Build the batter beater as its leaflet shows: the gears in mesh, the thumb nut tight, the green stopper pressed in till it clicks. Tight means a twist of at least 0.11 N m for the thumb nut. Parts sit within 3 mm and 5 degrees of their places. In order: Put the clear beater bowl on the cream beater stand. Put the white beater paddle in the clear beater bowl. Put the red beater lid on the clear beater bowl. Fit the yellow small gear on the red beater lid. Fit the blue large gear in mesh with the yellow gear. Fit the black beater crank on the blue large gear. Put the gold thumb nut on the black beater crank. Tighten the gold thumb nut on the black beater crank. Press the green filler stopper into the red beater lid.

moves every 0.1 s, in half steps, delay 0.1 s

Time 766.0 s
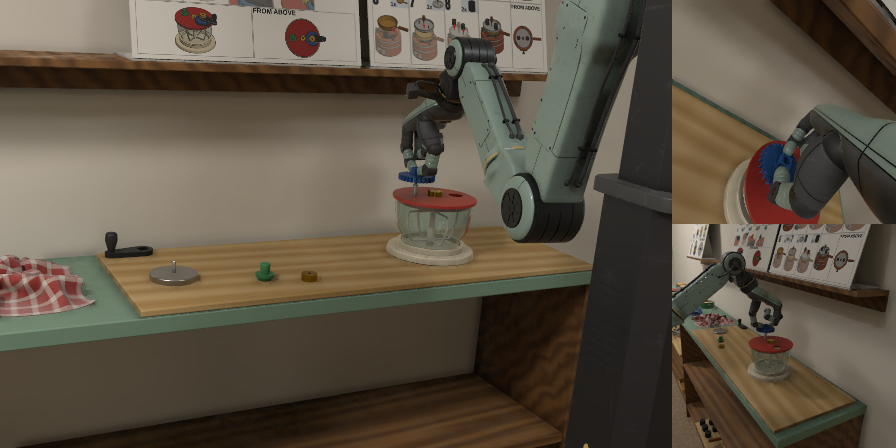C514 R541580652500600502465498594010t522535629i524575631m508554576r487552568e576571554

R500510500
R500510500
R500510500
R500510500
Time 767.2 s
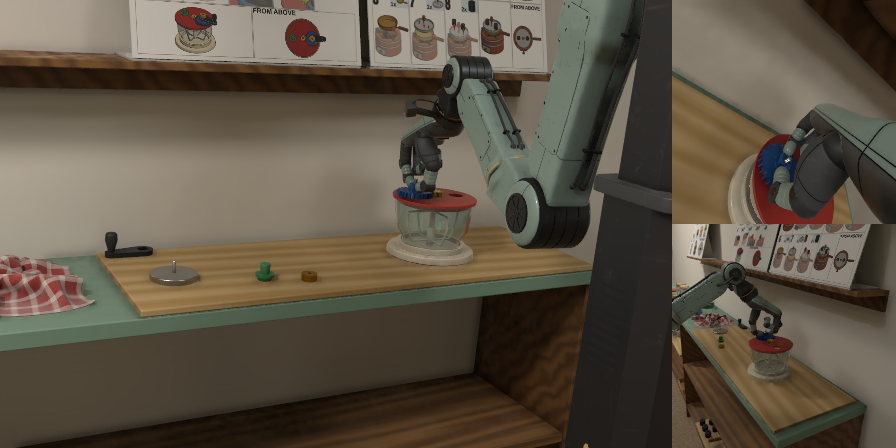C514 R541588652500600502465498594010t522535629i524575631m508554576r487552568e577572550

hold
R500500500
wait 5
Rt500503499i500496499
Rt500501500i500499500
Rt500499500i500501500
hold
Rt500498500i500502500
Rt500498500i500502500
Rt500495500i499506500m500499506r500498505
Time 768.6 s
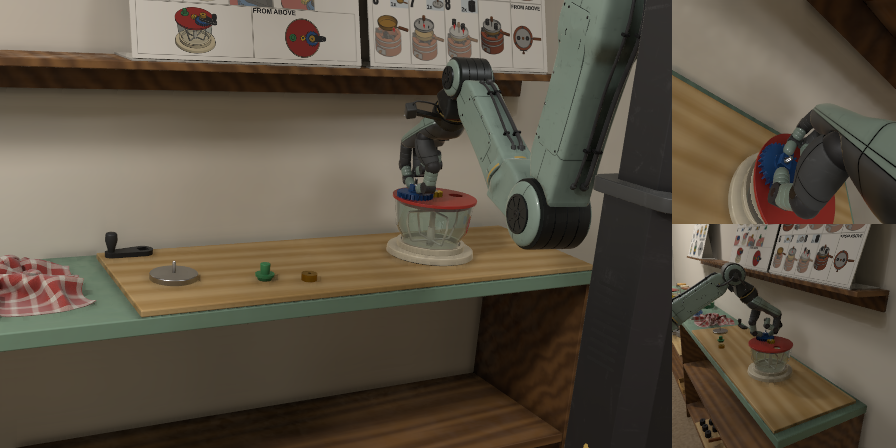C514 R541588652500600502465498594013t522533629i524577631m508554576r487552568e577572550

Ri499506500m500498508r500497507
Rm500498509r500497508
Rm500500507r500499506
Rm500501505r500500504
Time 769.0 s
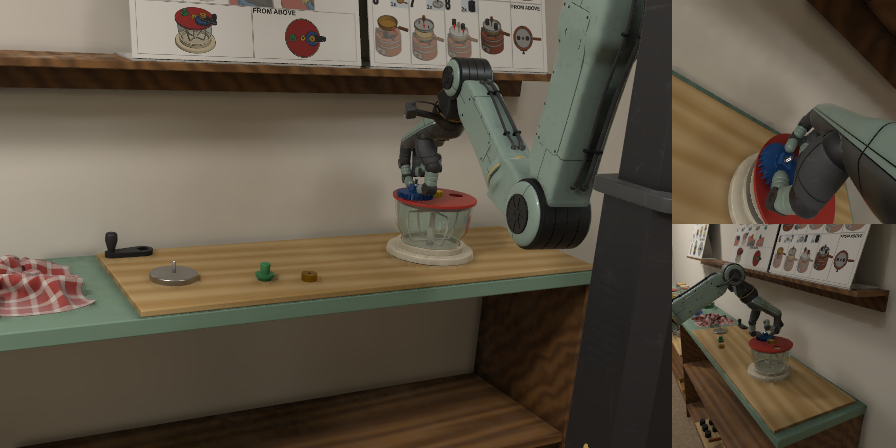C514 R541588652500600502465498594019t522529629i523583631m508551584r487548575e577572550

Rr500500503
Rr500500502
Rm500500501
hold
R500490500t500501500
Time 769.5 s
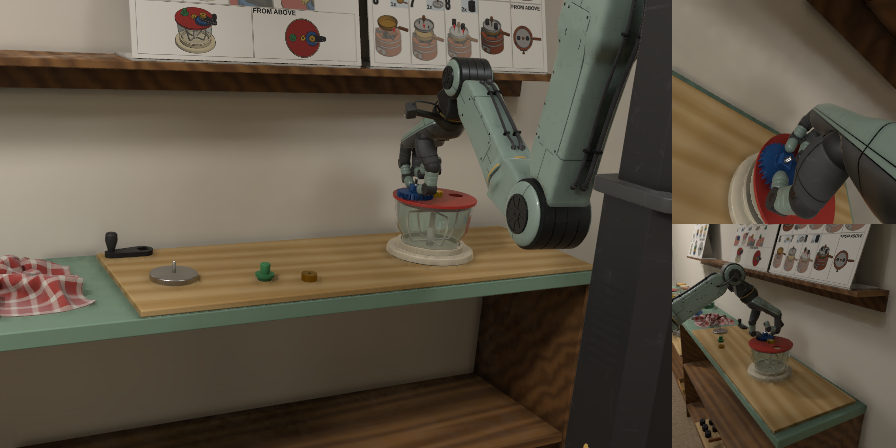C514 R541588652500600502465498594020t522529629i523583631m508552589r487548580e577572550

R499470502
R484466499501498498500
R461480490503494499500
R434496480504486498500
